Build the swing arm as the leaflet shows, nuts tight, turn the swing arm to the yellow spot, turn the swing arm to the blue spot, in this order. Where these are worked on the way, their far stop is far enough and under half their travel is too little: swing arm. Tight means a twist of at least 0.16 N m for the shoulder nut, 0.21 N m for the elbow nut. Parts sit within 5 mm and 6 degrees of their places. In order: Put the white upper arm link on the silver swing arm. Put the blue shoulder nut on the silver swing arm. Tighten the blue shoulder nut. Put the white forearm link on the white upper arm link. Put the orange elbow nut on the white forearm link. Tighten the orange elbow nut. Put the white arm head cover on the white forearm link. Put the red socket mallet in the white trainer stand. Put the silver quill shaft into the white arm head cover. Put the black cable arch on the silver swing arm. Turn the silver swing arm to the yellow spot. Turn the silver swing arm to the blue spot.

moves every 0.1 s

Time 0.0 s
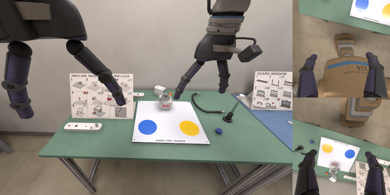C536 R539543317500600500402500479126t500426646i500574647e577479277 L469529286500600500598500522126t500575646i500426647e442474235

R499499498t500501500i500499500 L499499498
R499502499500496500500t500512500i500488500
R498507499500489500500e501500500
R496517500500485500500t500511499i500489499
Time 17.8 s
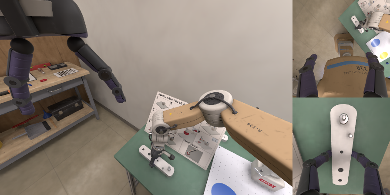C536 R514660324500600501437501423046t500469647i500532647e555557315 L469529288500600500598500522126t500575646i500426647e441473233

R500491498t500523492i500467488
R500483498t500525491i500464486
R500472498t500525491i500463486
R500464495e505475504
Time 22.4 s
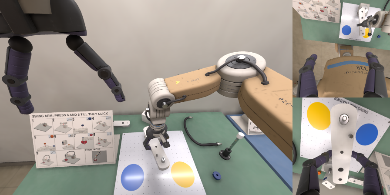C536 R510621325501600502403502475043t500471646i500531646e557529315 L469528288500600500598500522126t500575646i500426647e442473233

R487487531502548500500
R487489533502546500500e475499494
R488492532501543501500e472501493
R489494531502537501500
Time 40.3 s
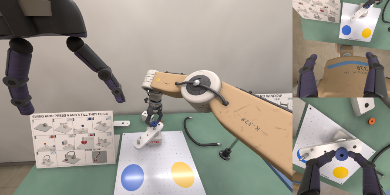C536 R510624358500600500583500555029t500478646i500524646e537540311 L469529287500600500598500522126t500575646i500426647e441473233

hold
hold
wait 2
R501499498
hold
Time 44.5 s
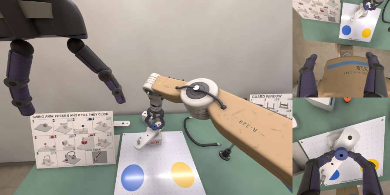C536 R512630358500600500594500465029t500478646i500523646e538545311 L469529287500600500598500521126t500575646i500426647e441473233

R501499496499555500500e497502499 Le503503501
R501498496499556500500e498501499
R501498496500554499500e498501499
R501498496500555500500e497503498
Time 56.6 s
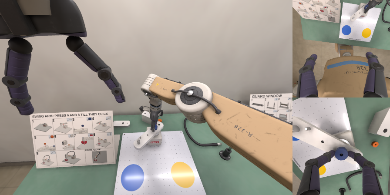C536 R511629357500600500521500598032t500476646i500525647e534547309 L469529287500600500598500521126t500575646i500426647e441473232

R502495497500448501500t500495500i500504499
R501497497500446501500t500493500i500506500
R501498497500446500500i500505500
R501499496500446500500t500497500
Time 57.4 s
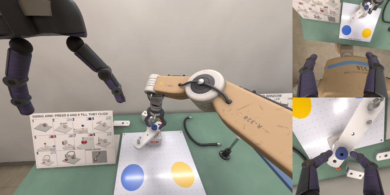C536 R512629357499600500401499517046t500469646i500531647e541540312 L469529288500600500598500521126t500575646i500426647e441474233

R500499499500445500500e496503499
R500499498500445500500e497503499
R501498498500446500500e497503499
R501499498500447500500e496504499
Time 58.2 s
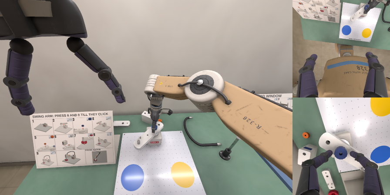C536 R512629358500600500489500401046t500469646i500531647e540540312 L469529288500600500598500521126t500575646i500426647e441473233

R502499498500446500500e498503499
R501499498500446500500e498502499
R501498498500447500500e498501499
R500498498500446500500e497502499
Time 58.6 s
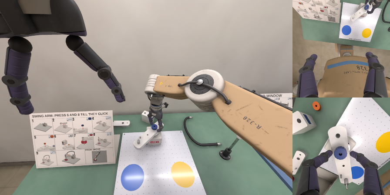C536 R512629358500600499557499418046t500469646i500531647e540539312 L469528287500600500598500522126t500575646i500426647e442473232

R500498498501446500500e497503499 Le499499503
R500499497500446500500e497503499
R501498498500445500500e498501499 Le498498503
R501499498500445500500e498502500
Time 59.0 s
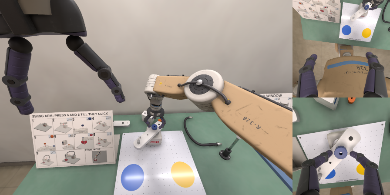C536 R512628358500600500599499485046t500469646i500531647e540539312 L469528287500600500598500522126t500575646i500426647e441473232

R501499498500447500500e499503500 Le500499503
R501501497500446500500
R501501498500446500500e499498500
R500503497500449500500
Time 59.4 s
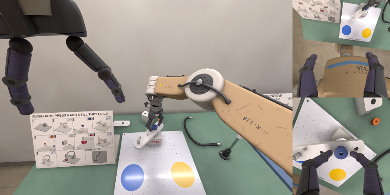C536 R512630358501600500573500568046t500469646i500531647e540539312 L469528287500600500598500522126t500575646i500426647e441473233

R500501497500469501500
R500499498500488501500
hold
hold
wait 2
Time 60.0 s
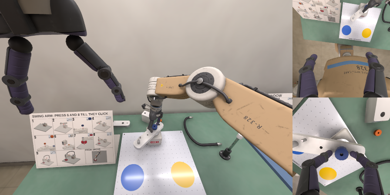C536 R511630357500600500559500581046t500469646i500531647e541537312 L469528288500600500598500522126t500575646i500426647e441473232

hold
R500499499
hold
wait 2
R501499498500501500500t500505500i500495500
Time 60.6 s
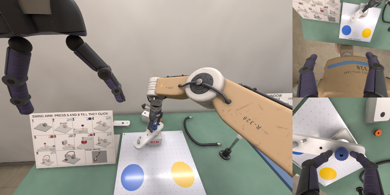C536 R511630358500600500559500581046t500469646i500531647e541538312 L469528287500600500598500522126t500575646i500426647e441473232

R501499498500502500500
R500498499500502500500t500505500i500495500
R500498499501506500500t500505500i500495500
R500499498501525499500t500505500i500495500
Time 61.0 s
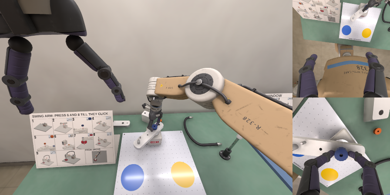C536 R511630358500600500567500574034t500475646i500525647e540538312 L469528288500600500598500522126t500575646i500426647e441473232

R501498498500545500500t500502500i500495500
R501498498500553500500i500499500
R501499498500555500500t500513495i500481493e489518495
R500499497500556500500t500526489i500465483
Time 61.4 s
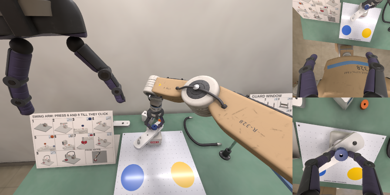C536 R511631358500600500600500504030t500476646i500523646e538544311 L469529288500600500598500521126t500575646i500426647e441473233

R500499496500556500500t500533483i500455473e488513494
R500498496500556499500t500532484i500456474e493506496
R501498497500556500500i500455474e497503498
R501498497500555500500e499501499
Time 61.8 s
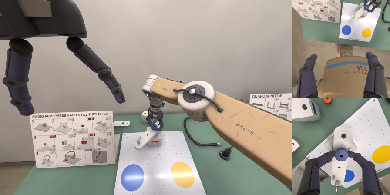C536 R512631358500600500577500437028t500478645i500523646e536547310 L469529287500600500598500522126t500575646i500426647e441473232

R501498497500556500500e499501499
R500498497500555500500e498502499
R500498497500556500500e499501499
R500498497500557500500e499500500
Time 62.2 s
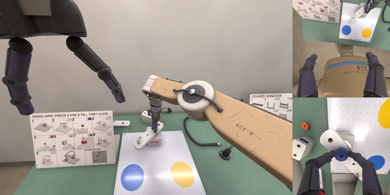C536 R512631358500600499495499400028t500478645i500523646e535547310 L469529287500600500598500522126t500575646i500426647e441473233

R500497497500556500500e499500500
R500497496500557500500e499501499
R500497497500556500500e499500500
R499498497500556500500e499500499
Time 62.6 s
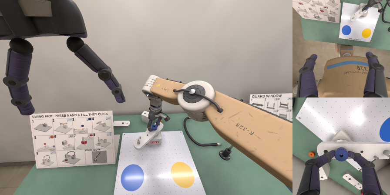C536 R512631357500600499422499438028t500478645i500522646e536547310 L469529287500600500598500522126t500575646i500426647e441473233

R499498497501556500500e498502499
R500498497501556500500e499501499
R500498498500555500500e499501499 Le501501502
R500497498500556500500e498501499
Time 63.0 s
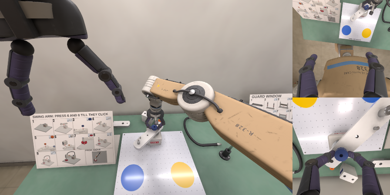C536 R512631357500600500401500516028t500478645i500522646e536547310 L469529288500600500598500522126t500575646i500426647e441473233

R500497498500556500500e499501500
R501497498500557500500e499501499
R501496498501556500500e499500499
R500497498501551500500e499500499
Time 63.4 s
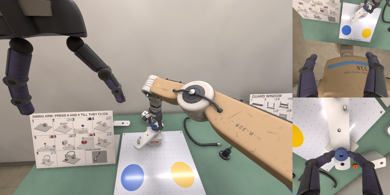C536 R511631357500600500445500583028t500478645i500522646e535547310 L469529288500600500598500522126t500575646i500426647e441473233

R500497498500546500500e499500499
R501497498500539500500
R501497498500532500500e498502499
R500498498501529500500
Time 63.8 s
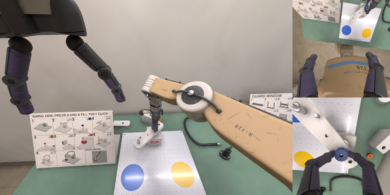C536 R511631358500600500497500600028t500478645i500522646e535547309 L469528288500600500598500521126t500575646i500426647e441473232

R501498498501528500500
R501497498500528500500
R501497498500527500500
R501497498500521500500e498501499
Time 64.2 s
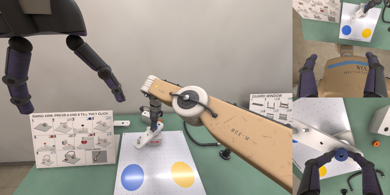C536 R511631358500600500536500593028t500478645i500522646e532549308 L469528288500600500598500521126t500575646i500426647e442473232

R502497497500513500500
R502497497501506500500e503497502
R502497497501502500500
hold
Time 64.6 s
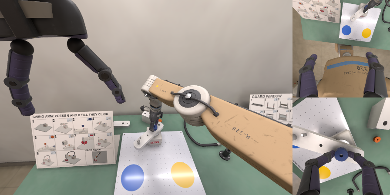C536 R511631358500600500544500590028t500478645i500522646e533549308 L469529288500600500598500522126t500575646i500426647e441473233

hold
R501497497500499500500t500524490i500465483
R501496497500494500500t500508497i500487496
R501494497500476500500t500499500i500501500
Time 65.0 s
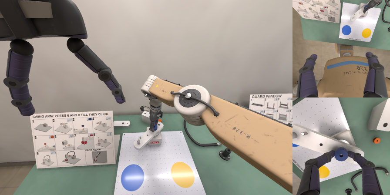C536 R511631358500600500537500593029t500477645i500523646e533549308 L469529287500600500598500522126t500575646i500426647e441473233

R501493497500457500500t500497500i500503500
R501494497500448500500t500496500i500505500
R501497496500446500500t500493500i500508500
R502499496500448500500t500493500i500506500
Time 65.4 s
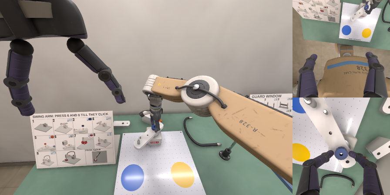C536 R511630357500600501463499593042t500470645i500529646e538543311 L469529287500600500598500522126t500575646i500426647e441473233

R502500497499446500500t500496500
R501499498499446500500i500501500e499498500
R500498498500447500500t500501501e499501500
R500498498500446501500e499503500
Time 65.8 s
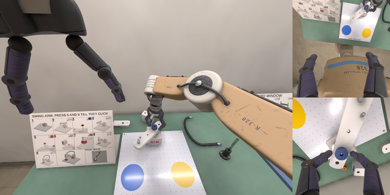C536 R512629357500600500408500538046t500468646i500531646e540540312 L469528287500600500598500521126t500575646i500426647e442473232

R500498498500446501500e498503499
R501499498500447500500e497503499
R501499498500448500500e497502499
R500498497500446500500e498502499
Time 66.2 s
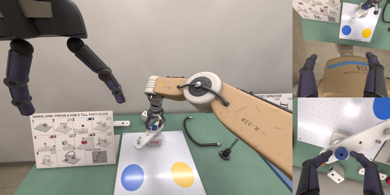C536 R512630358500600499408499461046t500469646i500531646e540541312 L469529288500600500598500522126t500575646i500426647e441473233

R500498497501447500500e499502499
R501498497501446500500e499503499
R501498498500447500500 Le501500503
R501501498500447500500e498503499
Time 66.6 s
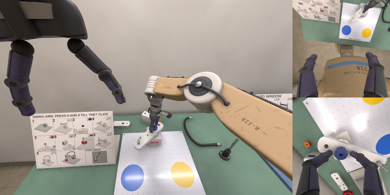C536 R512630358500600499464499407046t500469646i500531646e540541312 L469529288500600500598500521126t500575646i500426647e441473233

R501500498500446500500e497504499
R501500498501446500500e498504499
R500501498501451500500 Le502501502
R500500498500469500500
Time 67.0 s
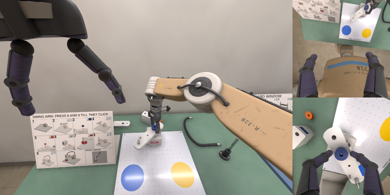C536 R512631358500600500536500407046t500469646i500531646e540541312 L469529288500600500598500522126t500575646i500426647e441473233

R500499497500488500500
hold
R501498498
Rt500506500i500495500
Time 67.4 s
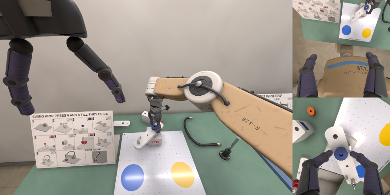C536 R512631358500600500541500409046t500469646i500531646e540540312 L469529288500600500598500522126t500575646i500426647e441473233

R501498498500502500500
Rt500506500i500495500
R500499498500502500500t500506500i500495500
R500499498500504500500t500506500i500495500
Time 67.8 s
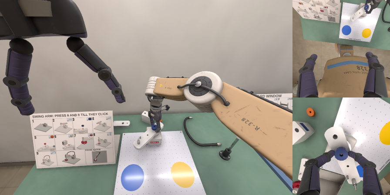C536 R512631358500600500538500407033t500476647i500525647e540541312 L469529288500600500598500522126t500575646i500426647e441473233

R501499498500513500500t500500499i500495500
R501499497500523500500t500507498i500492498e494511497
R501499497500527499500t500520492i500474489 Le501501502
R501499498500528499500t500531485i500459478
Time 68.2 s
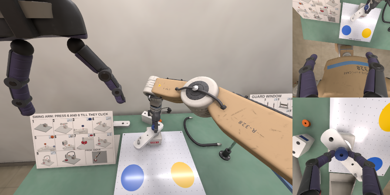C536 R512631358500600500506500400029t500478646i500523646e538544311 L469529288500600500598500522126t500575646i500426647e441473233

R501499497500528500500t500533483i500456474
R500498497500528500500i500456474
R500498497500528500500e494506497
R500498497500528500500
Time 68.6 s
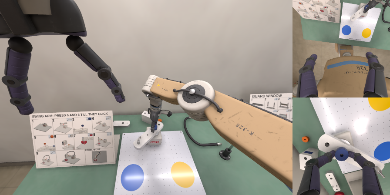C536 R512630358500600499464499407028t500479645i500523646e536546310 L469528287500600500598500522126t500575646i500426647e441473232

R500498497501527500500e498502499
R500498497501527500500e500499500
R500498497500528500500e501498501
R500498497500528500500
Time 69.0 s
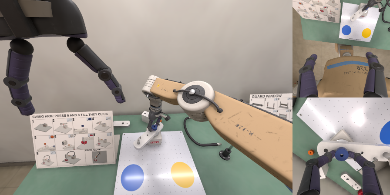C536 R512631358500600500433500426028t500479645i500523646e535547310 L469529288500600500598500521126t500575646i500426647e441473233

R500498497500527500500e499501499
R500498497500528500500
R500498497500527500500e499501499
R500498497501528500500e501499501
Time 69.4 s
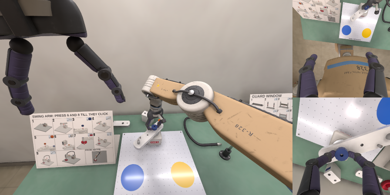C536 R512631358500600499409500459028t500479645i500523646e535547310 L469529288500600500598500522126t500575646i500426647e441473233

R500498497501528500500e501499500
R500498497500528500500e499501500
R499498497500528500500
R499497497500528500500e498501499
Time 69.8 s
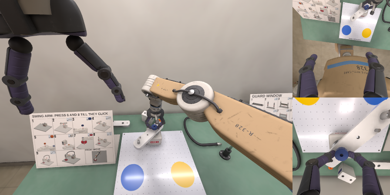C536 R512631358500600500400500500028t500479645i500523646e535547310 L469528288500600500598500522126t500575646i500426647e441473233

R499498497500528500500
R500498498501527500500e501499500
R499498497501527500500
R499498497500527500500e500499500
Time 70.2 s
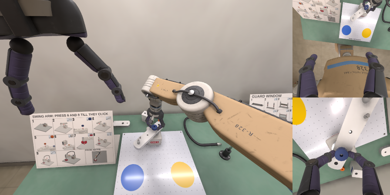C536 R512631357500600500411500545028t500478645i500523646e535547310 L469529288500600500598500522126t500575646i500426647e441473233

R499498498500528500500
R499498498500528501500e500500500
R499497498501528501500e502499501
R499497498501527500500e499500500
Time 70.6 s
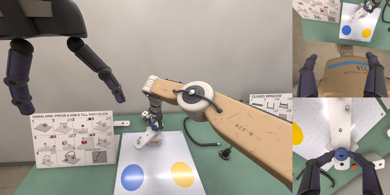C536 R511631357500600500437500578028t500478645i500523646e535547310 L469529288500600500598500521126t500575646i500426647e441473233

R500497498500527500500e498501499
R500497498500527500500e498501499
R500498498501527500500e499501499
R500498498501528500500e498502499
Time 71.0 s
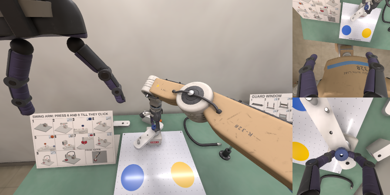C536 R511631357500600500474500596028t500478645i500523646e535548310 L469529288500600500598500521126t500575646i500426647e441473233

R500498498500528500500e499501499
R500497498500528500500
R500497498501527500500
R500497498501528500500
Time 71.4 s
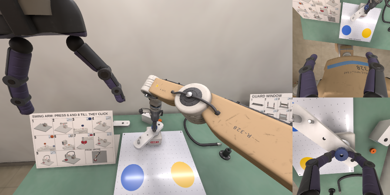C536 R511631358500600500515500599028t500479645i500523646e533548309 L469528288500600500598500522126t500575646i500426647e441473233

R501497498500528500500
R501497498500526500500
R501497498501516500500e500500500
R501497498501506500500
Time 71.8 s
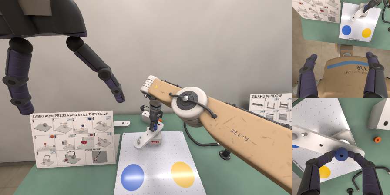C536 R511631358500600500544500590028t500479645i500523646e532550308 L469529288500600500598500522126t500575646i500426647e441473233

hold
hold
R501497498500498500500t500525489i500465483
R501496499500494500500t500509497i500487496
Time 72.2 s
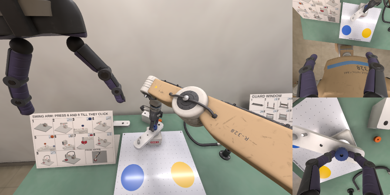C536 R511631358500600500543500590028t500478645i500523646e532550308 L469529288500600500598500522126t500575646i500426647e441473233

R501494499500477500500t500499500i500501500
R501493499501460500500t500497500i500503500
R501494498501451501500t500496500i500505500
R501496497500448501500t500494499i500508500
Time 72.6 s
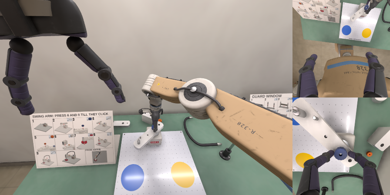C536 R511630358500600501497499600035t500473646i500525646e536545310 L469529288500600500598500522126t500575646i500426647e441473233

R502498497500449500500t500494500i500506501
R501499497500450500500t500496500
R501499497500451500500
R500498498500450500500e498500499
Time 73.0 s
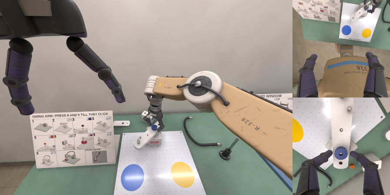C536 R511630358500600500423500563046t500468646i500531647e539540312 L469529288500600500598500522126t500575646i500426647e441473233

R500498498500450500500e496504499
R501499497500451500500e499503499
R502499497500451500500e500502500
R501500497500450500500e498505499
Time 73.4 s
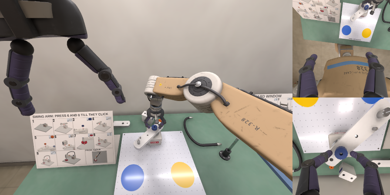C536 R512630358500600500400500494046t500468646i500531647e540541312 L469529288500600500598500521126t500575646i500426647e441473233

R501501497500451500500e497506499
R500501497500454500500
R500500497500471500500
hold
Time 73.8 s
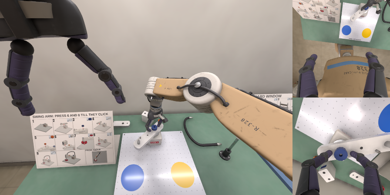C536 R512631357500600499416499446047t500468646i500531647e540541312 L469529288500600500598500521126t500575646i500426647e441473233

R501499498500498500500e497506499
hold
hold
R500497498501502500500t500504500i500495500
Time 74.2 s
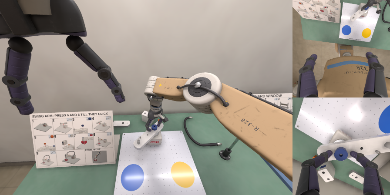C536 R512630357500600499417499444046t500468646i500531647e539541312 L469528287500600500598500522126t500575646i500426647e441473232

hold
R501499497500502500500t500505500i500495500
R501500497500504500500t500504500i500494500
R501499498500514500500t500504500i500495500
